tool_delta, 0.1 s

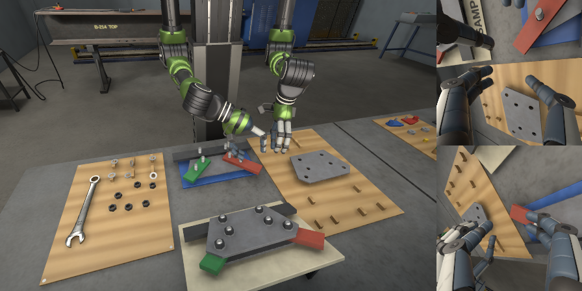R 122 428 498, 49 87 -10, -85 50 17, 55, tips 0 -37 146, 12 35 146, -12 35 146. L 209 427 525, -8 86 -51, -1 51 86, 55, tips 0 37 146, 12 -35 147, -12 -35 147. Base. Camera 537, 2 63 77, 100 -4 0

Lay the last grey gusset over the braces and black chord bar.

R488438534511495492501t500500500i500500501m500500500 L439505491498499452501t500500500m500499500 B500500500
